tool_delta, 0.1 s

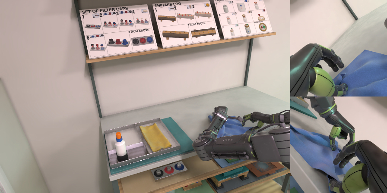R 561 673 941, -39 85 35, -63 -53 57, 31, tips 15 24 124, 24 70 125, 6 70 125, -10 40 66, -21 39 59. L 461 672 1058, 21 85 48, -34 53 -78, 32, tips 13 -23 124, 24 -70 125, 6 -70 125, -10 -40 66, -21 -39 60. Base. Camera 699, -4 41 91, 100 9 0

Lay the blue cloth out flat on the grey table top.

R500500501500500500505t500495501i500499500m500500500r500500500l500500500 L498500501500500500502t499502500i500500500m500500500r500500500l500500501 B500500500
